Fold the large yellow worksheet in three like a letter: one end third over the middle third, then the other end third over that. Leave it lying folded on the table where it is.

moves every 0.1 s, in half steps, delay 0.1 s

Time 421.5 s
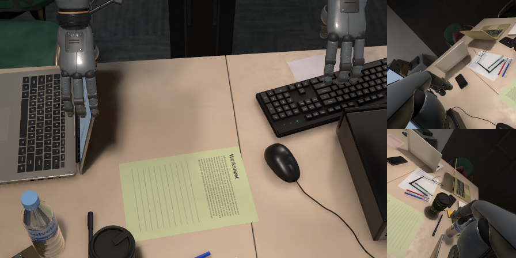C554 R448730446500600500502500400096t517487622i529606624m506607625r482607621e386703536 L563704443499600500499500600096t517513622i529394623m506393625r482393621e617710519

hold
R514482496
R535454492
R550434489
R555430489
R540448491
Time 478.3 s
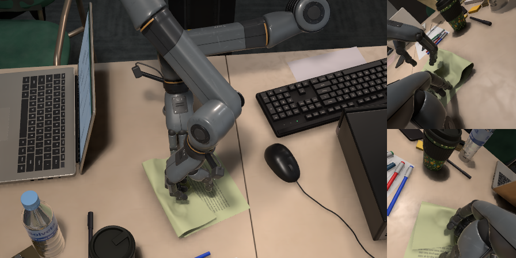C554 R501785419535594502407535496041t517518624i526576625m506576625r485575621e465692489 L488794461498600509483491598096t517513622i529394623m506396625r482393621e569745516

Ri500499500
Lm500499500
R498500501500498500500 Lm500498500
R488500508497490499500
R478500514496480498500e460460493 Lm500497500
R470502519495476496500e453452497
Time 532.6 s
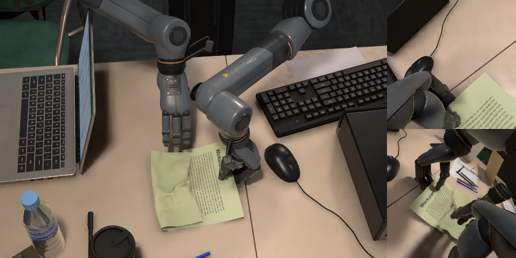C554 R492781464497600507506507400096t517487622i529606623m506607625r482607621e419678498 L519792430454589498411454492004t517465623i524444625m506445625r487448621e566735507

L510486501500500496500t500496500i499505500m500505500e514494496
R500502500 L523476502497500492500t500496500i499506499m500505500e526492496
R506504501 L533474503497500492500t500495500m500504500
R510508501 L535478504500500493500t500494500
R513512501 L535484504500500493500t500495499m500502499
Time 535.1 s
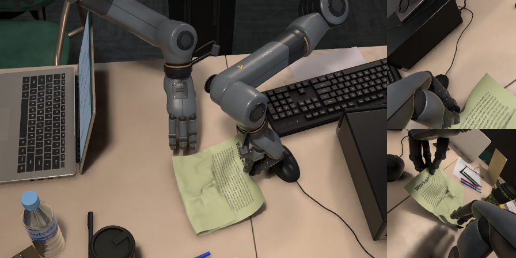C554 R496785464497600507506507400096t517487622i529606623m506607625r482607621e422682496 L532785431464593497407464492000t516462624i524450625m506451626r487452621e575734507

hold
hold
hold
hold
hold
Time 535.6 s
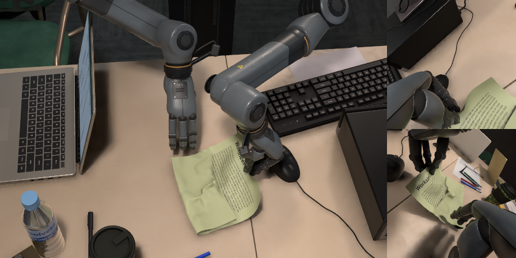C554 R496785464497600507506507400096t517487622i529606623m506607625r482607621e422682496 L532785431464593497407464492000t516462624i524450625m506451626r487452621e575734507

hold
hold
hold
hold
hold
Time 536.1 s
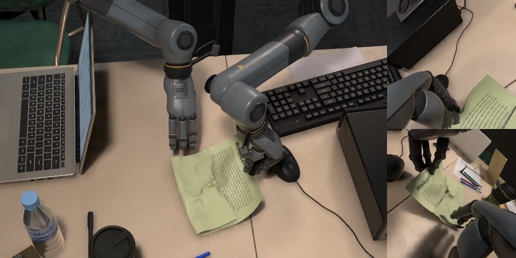C554 R496785464497600507506507400096t517487622i529606623m506607625r482607621e422682496 L532785431464593497407464492000t516462624i524450625m506451626r487452621e575734507

hold
hold
hold
hold
hold
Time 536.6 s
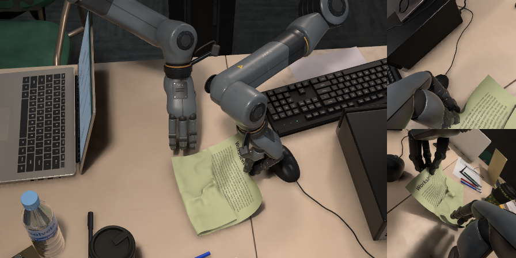C554 R496785464497600507506507400096t517487622i529606623m506607625r482607621e422682496 L532785431464593497407464492000t516462624i524450625m506451626r487452621e575734507

hold
hold
hold
hold
hold
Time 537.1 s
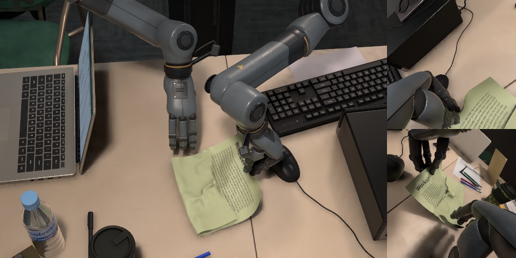C554 R496785464497600507506507400096t517487622i529606623m506607625r482607621e422682496 L532785431464593497407464492000t516462624i524450625m506451626r487452621e575734507

hold
hold
hold
hold
hold
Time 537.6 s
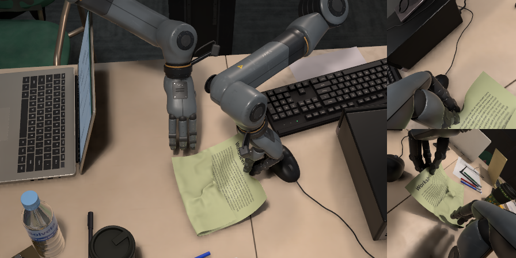C554 R496785464497600507506507400096t517487622i529606623m506607625r482607621e422682496 L532785431464593497407464492000t516462624i524450625m506451626r487452621e575734507

hold
hold
hold
hold
hold
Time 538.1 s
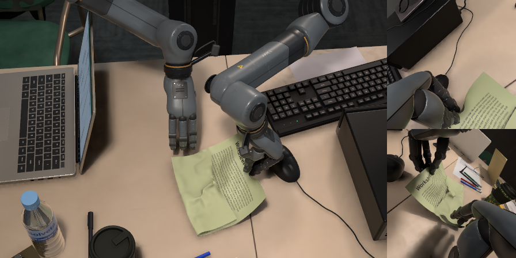C554 R496785464497600507506507400096t517487622i529606623m506607625r482607621e422682496 L532785431464593497407464492000t516462624i524450625m506451626r487452621e575734507

hold
hold
hold
hold
hold
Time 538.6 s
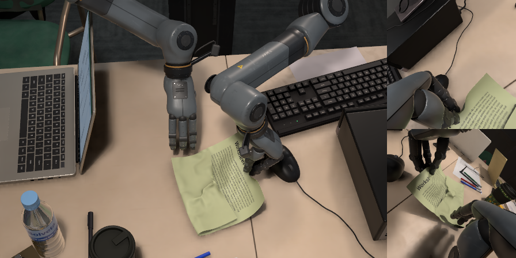C554 R496785464497600507506507400096t517487622i529606623m506607625r482607621e422682496 L532785431464593497407464492000t516462624i524450625m506451626r487452621e575734507

hold
hold
hold
hold
L500500500500506500500
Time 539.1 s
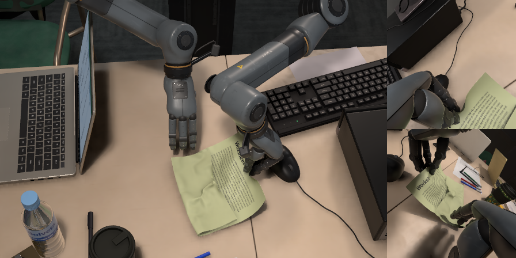C554 R496785464497600507506507400096t517487622i529606623m506607625r482607621e422682496 L532785431464593497407464492000t516462624i524450625m506451626r487452621e575734507

L499500498500510500500
L501500497500512500500
L501498497500512500500
L500498500500514500500
L500500500500514500500
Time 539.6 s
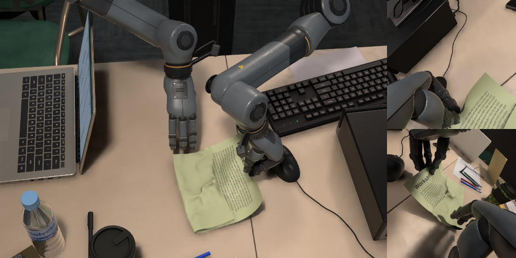C554 R496785464497600507506507400096t517487622i529606623m506607625r482607621e422682496 L532785431464593500407464500000t516462624i524450625m506451626r487452621e576734507

L502500499500512500500
L501500497500512500500
hold
hold
hold
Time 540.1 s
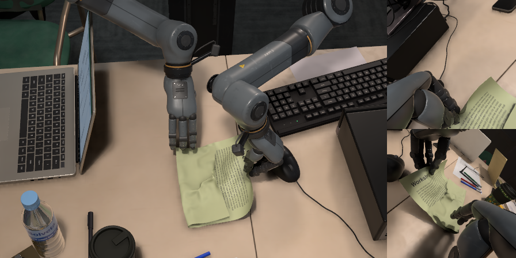C554 R496785464497600507506507400096t517487622i529606623m506607625r482607621e422682496 L532785431465593504407464510000t516462624i524450625m506451626r487452621e577733507

hold
hold
hold
hold
hold
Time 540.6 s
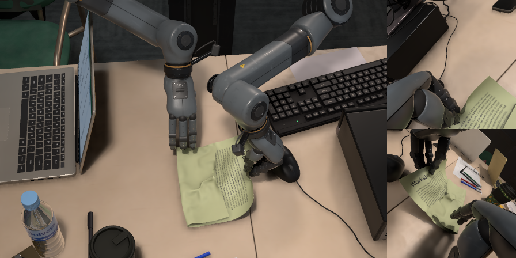C554 R496785464497600507506507400096t517487622i529606623m506607625r482607621e422682496 L532785431465593504407464510000t515462624i524451625m506451626r487452621e577733507

hold
hold
hold
hold
hold
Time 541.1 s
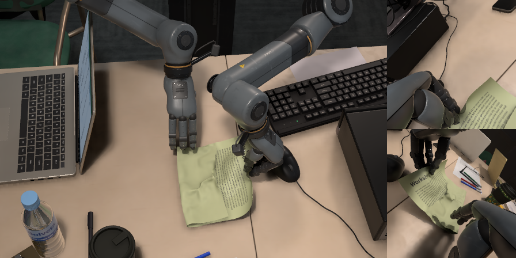C554 R496785464497600507506507400096t517487622i529606623m506607625r482607621e422682496 L532785431465593504407464510000t515462624i524451625m506451626r487452621e577733507

hold
hold
hold
hold
hold
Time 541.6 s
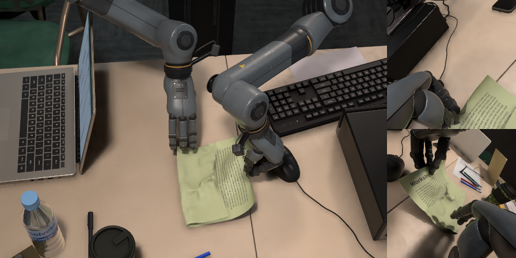C554 R496785464497600507506507400096t517487622i529606623m506607625r482607621e422682496 L532785431465593504407464510000t515462624i524451625m506451626r487452621e577733507

hold
hold
hold
hold
hold
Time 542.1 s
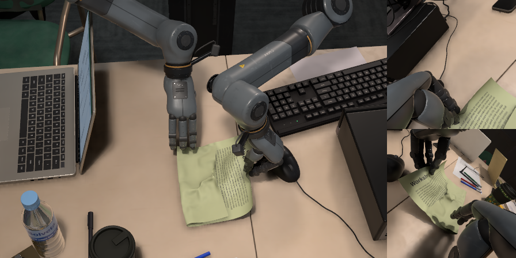C554 R496785464497600507506507400096t517487622i529606623m506607625r482607621e422682496 L532785431465593504407464510000t515462624i524451625m506451626r487452621e577733507

hold
hold
hold
hold
hold
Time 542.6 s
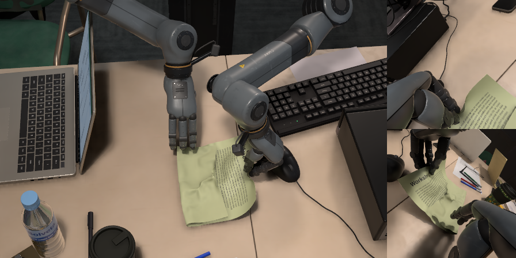C554 R496785464497600507506507400096t517487622i529606623m506607625r482607621e422682496 L532785431465593504407464510000t515462624i524451625m506451626r487452621e577733507

hold
hold
hold
hold
hold
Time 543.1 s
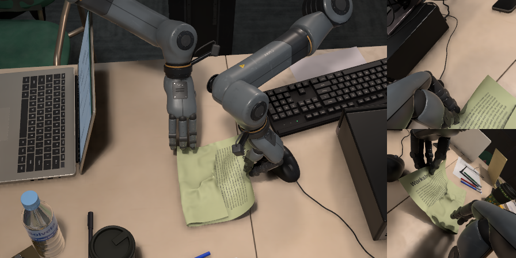C554 R496785464497600507506507400096t517487622i529606623m506607625r482607621e422682496 L532785431465593504407464510000t515462624i524451625m506451626r487452621e577733507

hold
hold
hold
hold
hold
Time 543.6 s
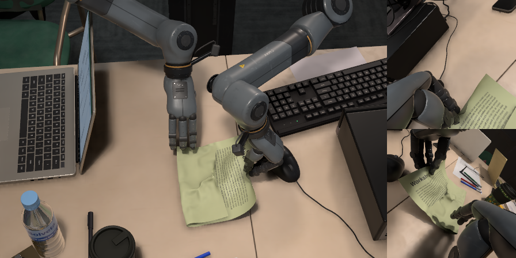C554 R496785464497600507506507400096t517487622i529606623m506607625r482607621e422682496 L532785431465593504407464510000t515462624i524451625m506451626r487452621e577733507

hold
hold
hold
hold
hold
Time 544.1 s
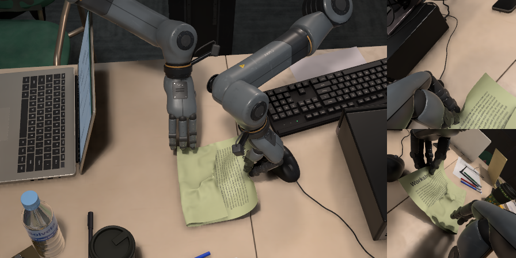C554 R496785464497600507506507400096t517487622i529606623m506607625r482607621e422682496 L532785431465593504407464510000t515462624i524451625m506451626r487452621e577733507

hold
hold
hold
hold
hold
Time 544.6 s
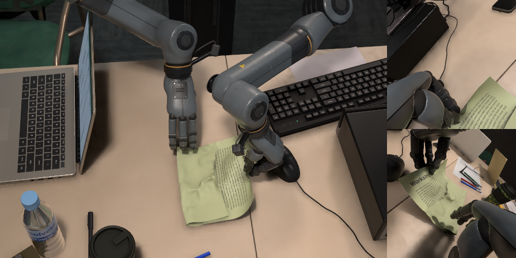C554 R496785464497600507506507400096t517487622i529606623m506607625r482607621e422682496 L532785431465593504407464510000t515462624i524451625m506451626r487452621e577733507

hold
hold
hold
hold
hold
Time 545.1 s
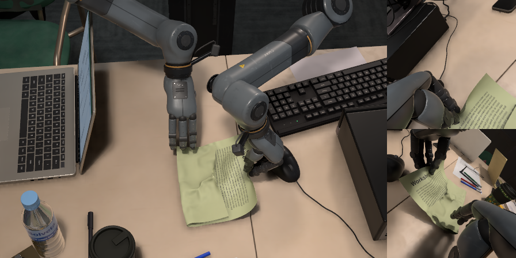C554 R496785464497600507506507400096t517487622i529606623m506607625r482607621e422682496 L532785431465593504407464510000t515462624i524451625m506451626r487452621e577733507

hold
hold
hold
hold
hold
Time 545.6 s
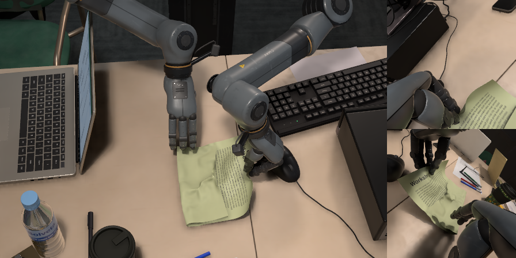C554 R496785464497600507506507400096t517487622i529606623m506607625r482607621e422682496 L532785431465593504407464510000t515462624i524451625m506451626r487452621e577733507

hold
hold
hold
hold
hold
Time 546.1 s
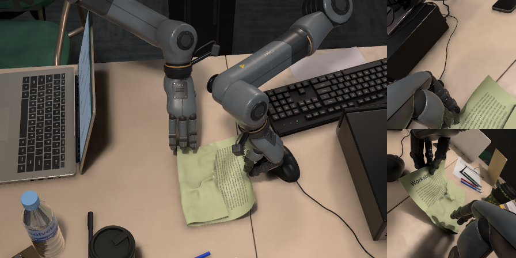C554 R496785464497600507506507400096t517487622i529606623m506607625r482607621e422682496 L532785431465593504407464510000t515462624i524451625m506451626r487452621e577733507

hold
hold
hold
hold
hold
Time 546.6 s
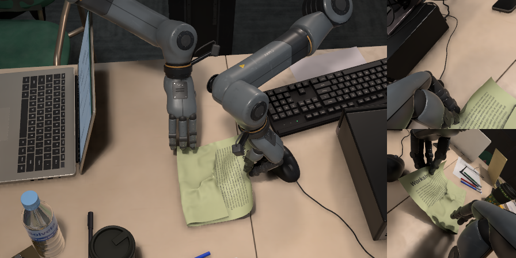C554 R496785464497600507506507400096t517487622i529606623m506607625r482607621e422682496 L532785431465593504407464510000t515462624i524451625m506451626r487452621e577733507

hold
hold
hold
hold
hold
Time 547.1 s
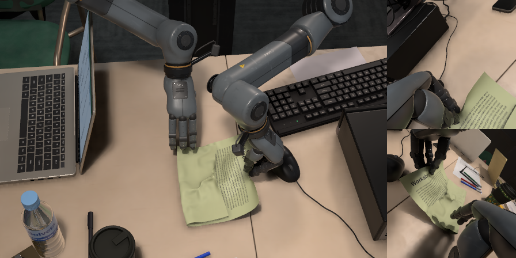C554 R496785464497600507506507400096t517487622i529606623m506607625r482607621e422682496 L532785431465593504407464510000t515462624i524451625m506451626r487452621e577733507

hold
hold
hold
hold
hold
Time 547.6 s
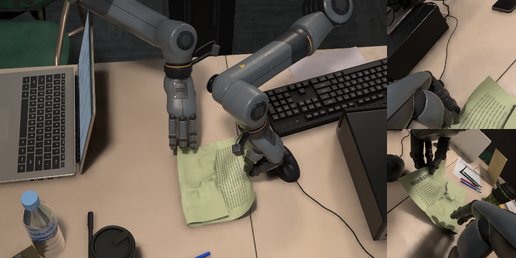C554 R496785464497600507506507400096t517487622i529606623m506607625r482607621e422682496 L532785431465593504407464510000t515462624i524451625m506451626r487452621e577733507

hold
hold
hold
hold
hold
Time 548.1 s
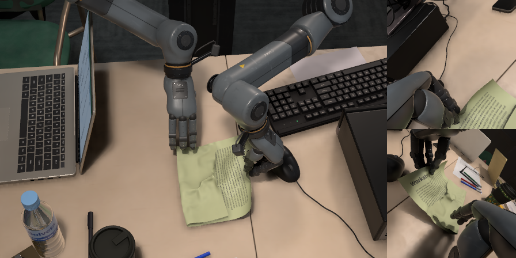C554 R496785464497600507506507400096t517487622i529606623m506607625r482607621e422682496 L532785431465593504407464510000t515462624i524451625m506451626r487452621e577733507

hold
hold
hold
hold
hold
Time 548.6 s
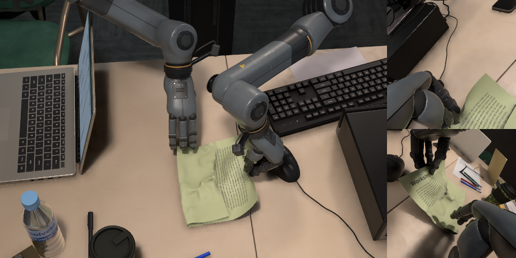C554 R496785464497600507506507400096t517487622i529606623m506607625r482607621e422682496 L532785431465593504407464510000t515462624i524451625m506451626r487452621e577733507

hold
hold
hold
hold
hold
